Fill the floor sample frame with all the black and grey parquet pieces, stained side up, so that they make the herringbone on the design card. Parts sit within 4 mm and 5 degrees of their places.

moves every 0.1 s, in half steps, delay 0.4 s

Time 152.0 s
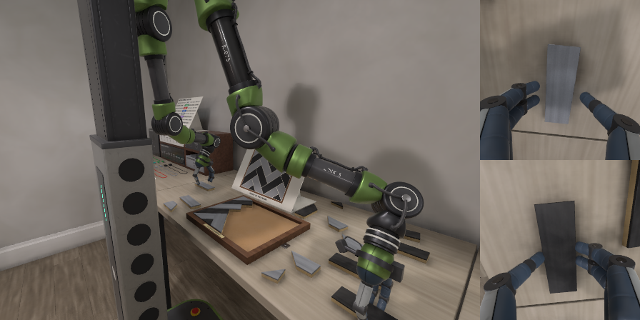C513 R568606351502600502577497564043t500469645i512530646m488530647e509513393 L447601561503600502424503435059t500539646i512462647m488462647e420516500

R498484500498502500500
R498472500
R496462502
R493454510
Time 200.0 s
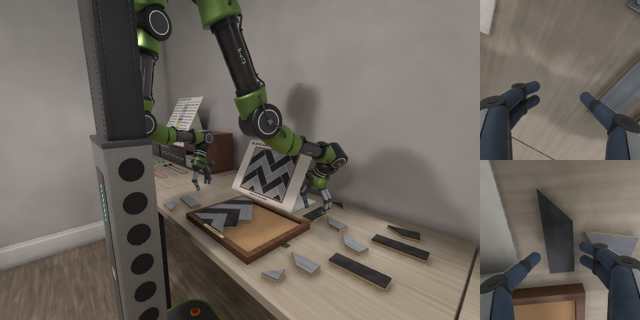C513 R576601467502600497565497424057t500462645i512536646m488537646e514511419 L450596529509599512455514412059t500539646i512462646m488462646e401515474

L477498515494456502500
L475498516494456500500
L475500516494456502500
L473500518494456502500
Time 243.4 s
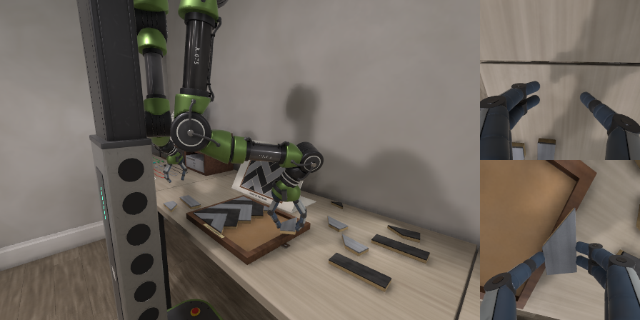C513 R539595422509600500594491468043t500470645i512530647m488530646e468516401 L408596557498600498582503558059t500539646i512462646m488462646e421515470

R489500543502542502500
R489498543502542500500
R491498543502542500500
R491496543502542500500
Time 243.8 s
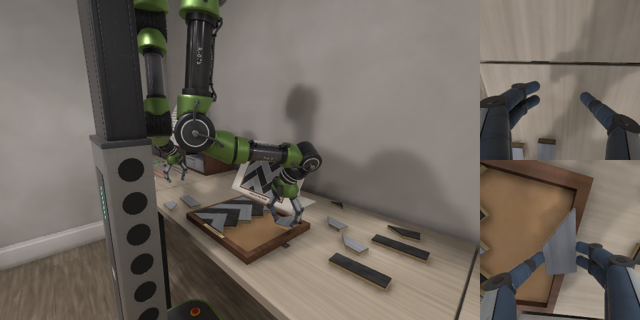C513 R538595429503600498585496447043t500470645i512530647m488530646e470516401 L408596557498600498582503558059t500539646i512462646m488462646e421515470

R491498543504542500500
R491498543506542502500
R493498543508542504500
R493498543510542503500
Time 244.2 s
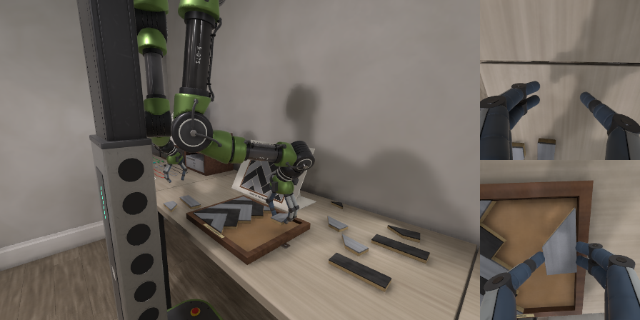C513 R536595438502600498566497425043t500470645i512530647m488530646e468516399 L408596557498600498582503558059t500539646i512462646m488462646e421515470

R490498541512542503500
R488500541514542503500
R488502539516542503500
R490502539516540503500
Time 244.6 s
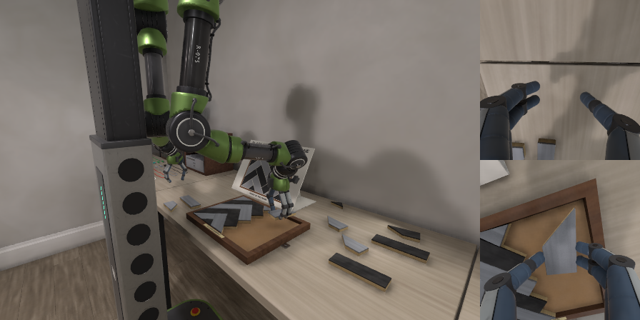C513 R534594445500600500544500410043t500470645i512530647m488530646e466515397 L408596557498600498582503558059t500539646i512462646m488462646e421515470

R490502537514538501500
R492504533514534499500
R492506527512528499500
R493508520510520499500
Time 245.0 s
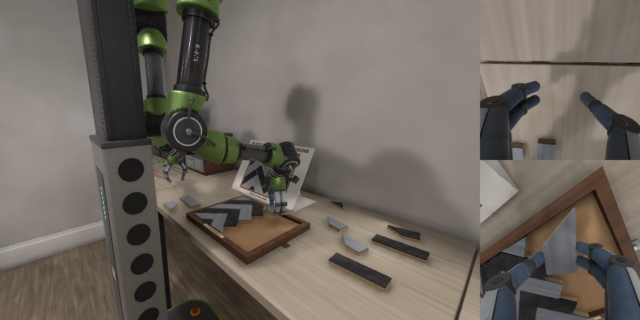C513 R533594453498600507519507402043t500470645i512530647m488530646e464514394 L408596557498600498582503558059t500539646i512462646m488462646e421515470

R495508514506514500500
R498506506
hold
hold
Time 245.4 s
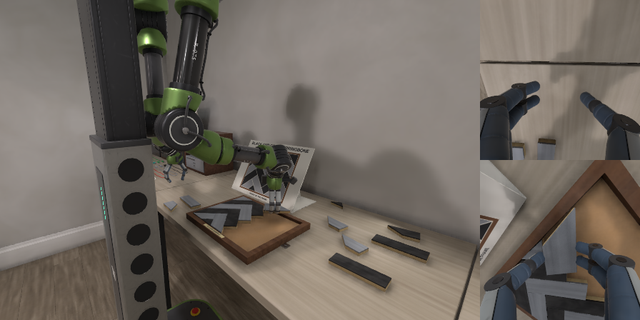C513 R532595459500599515500515401043t500470645i512530647m488530646e462514391 L408596557498600498582503558059t500539646i512462646m488462646e421515470

R498500500
hold
hold
R500500498
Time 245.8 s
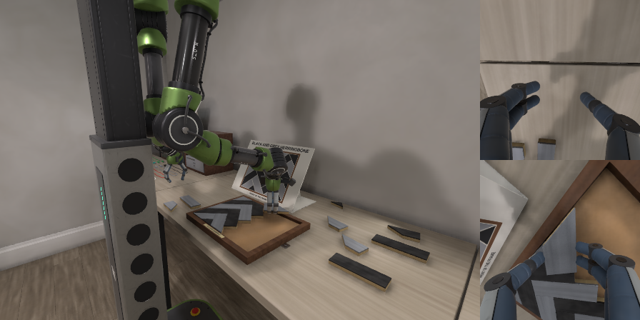C513 R531596462501598518492518402043t500470645i512530647m488530646e462513390 L408596557498600498582503558059t500539646i512462646m488462646e421515470

hold
R500504498
R498510500
R498516500
R500522500
R502520500
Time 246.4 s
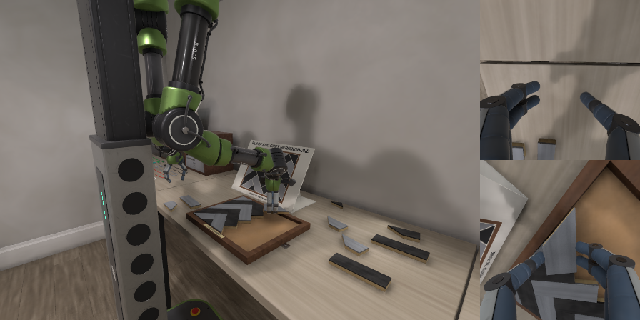C513 R531597462501598518492518402043t500470645i512530647m488530646e462513390 L408596557498600498582503558059t500539646i512462646m488462646e421515470

R500516500
R500508500
hold
hold
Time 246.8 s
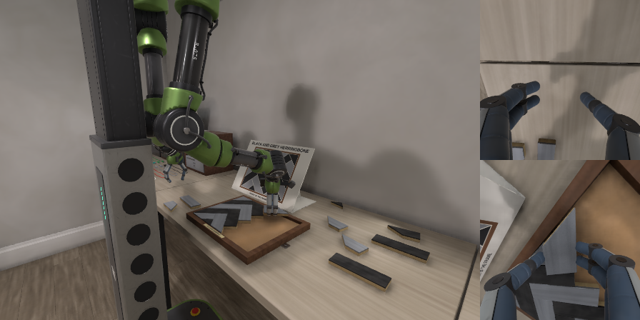C513 R531599462501598518492518402043t500470645i512530647m488530646e463514390 L408596557498600498582503558059t500539646i512462646m488462646e421515470

hold
Rt500504499i500496499m500497499
Rt500501500i500499500m500499500
Rt500498500i500502500m500501500
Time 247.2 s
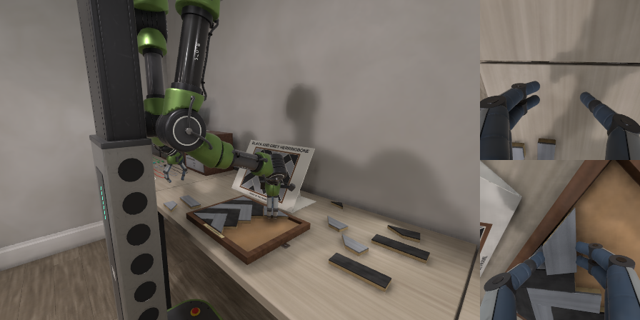C513 R531602462501598518492518402043t500470645i512530647m488530646e463514391 L408596557498600498582503558059t500539646i512462646m488462646e421515470

R500500498t500497500i500503500m500503500
Rt500496500i500504500m500504500
Rt500494500i500506500m500507500
Rm500505500
Rt500496500
hold
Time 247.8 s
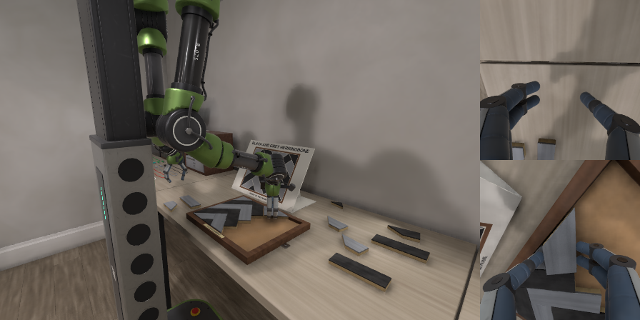C513 R531602462501598518492518402046t500468645i512531647m488531646e463514391 L408596557498600498582503558059t500539646i512462646m488462646e421515470

Rm500501500
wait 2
R500498506
R501498512
R501500514
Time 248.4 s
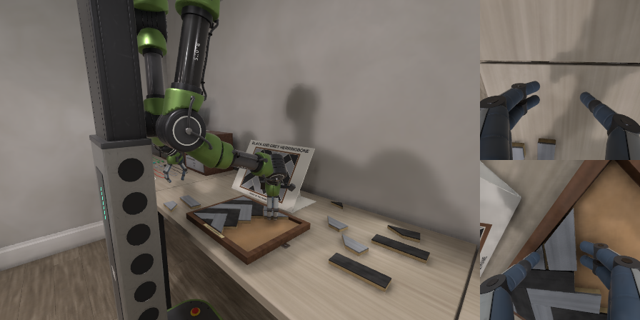C513 R531602462501598518492518402059t500461645i512537647m488538646e463514391 L408596557498600498582503558059t500539646i512462646m488462646e421515470

R501502512
R499502510
R499500510
hold
hold
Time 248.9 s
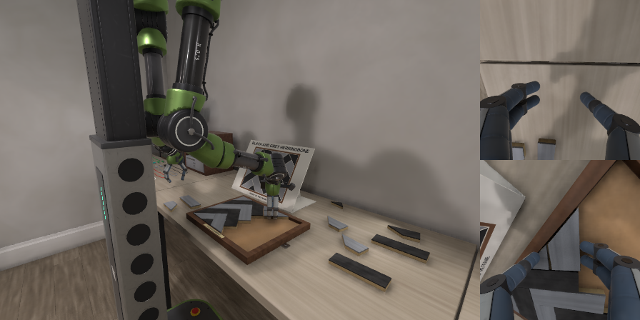C513 R531602464501598518492518402059t500461645i512538647m488538646e464514391 L408596557498600498582503558059t500539646i512462646m488462646e421515470

hold
R498496498
R498492494498500500500
R498488496494500500500
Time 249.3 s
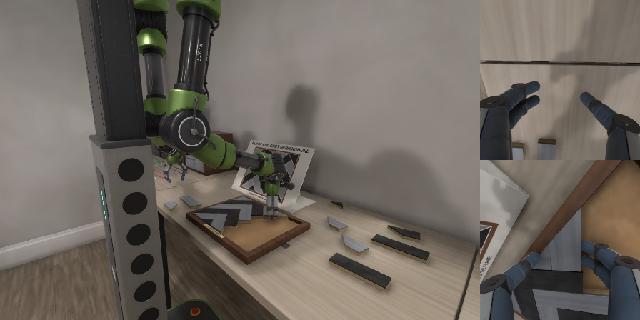C513 R531602465501598518492518402060t500461645i512538647m488538646e466514391 L408596557498600498582503558059t500539646i512462646m488462646e421515470

R498486498488500501500
R500480498486496499500
R506476494484492499500
R511476483484486499500
R515480475484480499500
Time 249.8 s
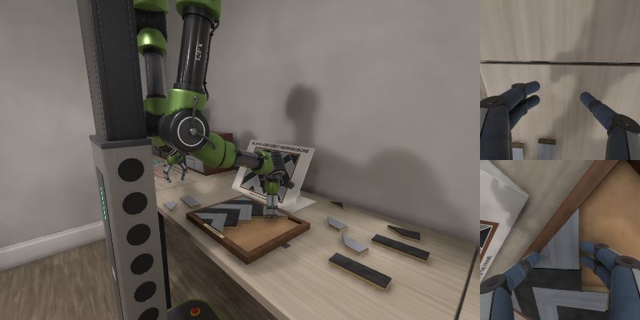C513 R531600465501599516492516402060t500461645i512538647m488538646e465514391 L408596557498600498582503558059t500539646i512462646m488462646e421515470

R520486467484472499500
R526492458484466501500
R529496454488460501500
R529498450492456500500
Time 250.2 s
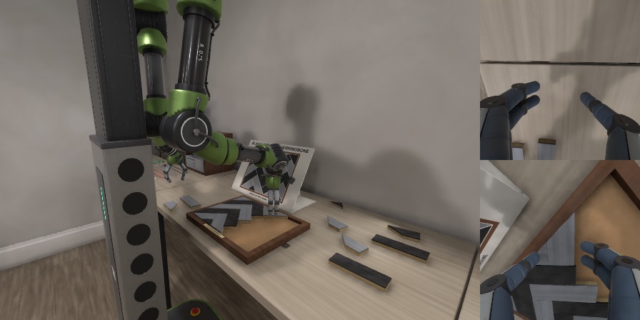C513 R532597463501600508496508400060t500461645i512538647m488538646e467515391 L408596557498600498582503558059t500539646i512462646m488462646e421515470

R529498450496456500500
R527500448496456500500
R529500446498456500500
R529500446498456500500
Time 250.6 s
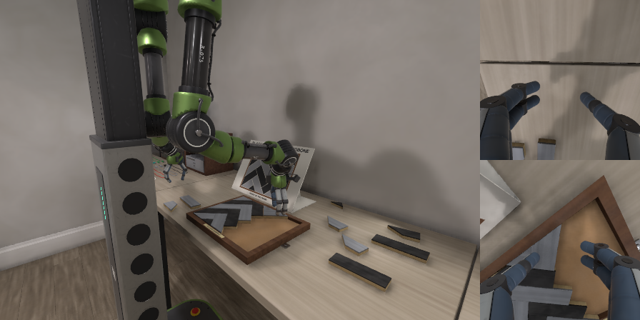C513 R536595456501600498519498402060t500461645i512538647m488538646e469515394 L408596557498600498582503558059t500539646i512462646m488462646e421515470

R529500446498456500500
R529500448498456500500
R529500448498456500500
R529500448500456500500
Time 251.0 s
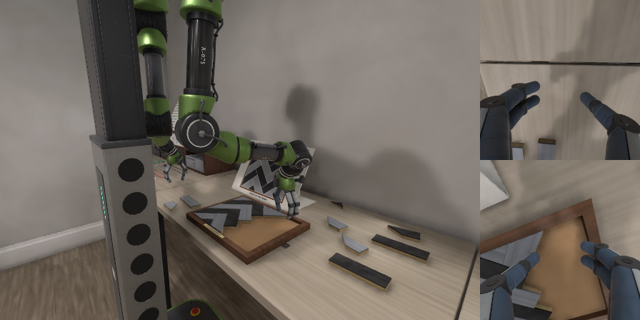C513 R542595446502600498545497411060t500461645i512538647m488538646e471516399 L408596557498600498582503558059t500539646i512462646m488462646e421515470

R529498448500456496500
R529498448500456492500
R529498448497456490500
R529498448497456488500
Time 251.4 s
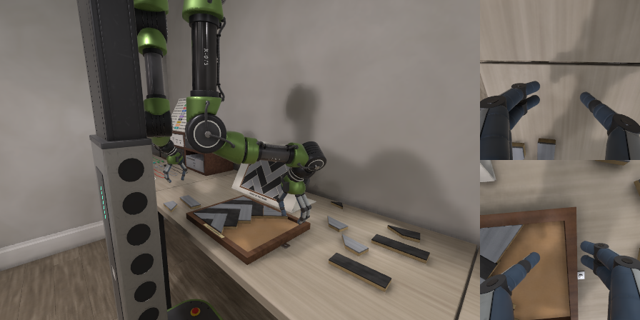C513 R546595438503600498565497424060t500461645i512538647m488538646e476517402 L408596557498600498582503558059t500539646i512462646m488462646e421515470

R529498448495456488500
R529500446495456488500
R529500446495456488500
R529498446495456488500
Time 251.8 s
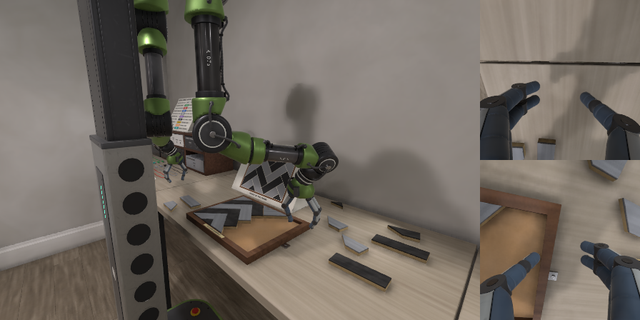C513 R552595429507600499583494444060t500461645i512538647m488538646e481517404 L408596557498600498582503558059t500539646i512462646m488462646e421515470

R529498448493456490500
R529498448492456492500
R529500448490458495500
R529500448490458499500
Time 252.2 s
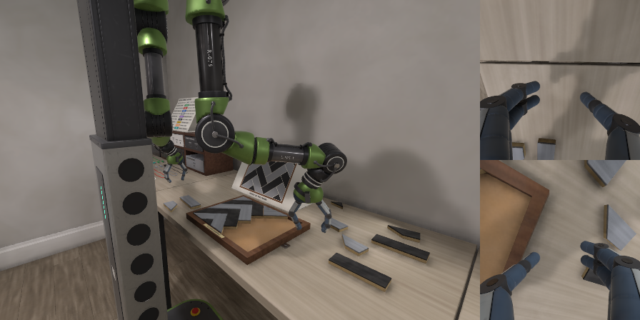C513 R558595419515599501595486472060t500461645i512538647m488538646e483517404 L408596557498600498582503558059t500539646i512462646m488462646e421515470

R531500448490458501500
R531498448492456504500
R531498448492456506500
R531498448492456508500
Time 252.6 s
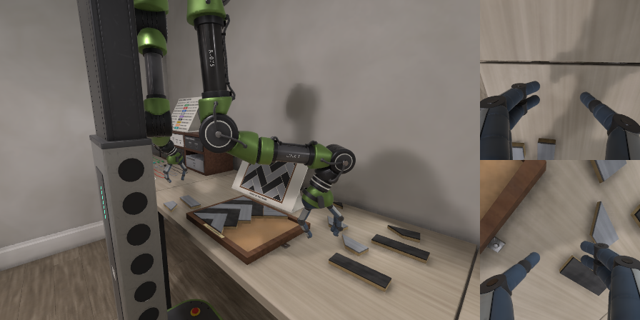C513 R563595409519598501598481499060t500461645i512538647m488538646e486517404 L408596557498600498582503558059t500539646i512462646m488462646e421515470

R533496448493456510500
R533498448493456510500
R531500450495458510500
R529504452495460510500
